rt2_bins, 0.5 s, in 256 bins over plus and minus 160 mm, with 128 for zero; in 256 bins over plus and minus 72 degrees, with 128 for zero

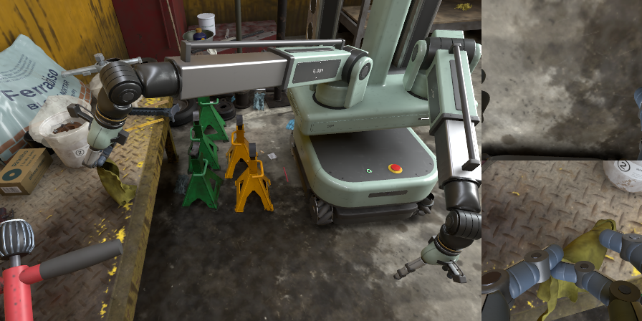R 390 -870 576, -11 -54 -83, -97 24 -3, 9, tips 0 -7 144, 12 40 147, -12 -3 136. L 566 -18 196, 0 0 -100, 0 -100 0, 126, tips 0 75 145, 12 -74 147, -12 -74 147. Camera 916 -546 1024, -73 3 -68, 8 100 -4

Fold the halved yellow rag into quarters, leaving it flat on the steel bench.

0 128 128 128 128 128 127 255 128 128 128 128 128 128 128 128 128 128 128 128 128 128 128 0 128 128 128 128 128 128 128 128 128
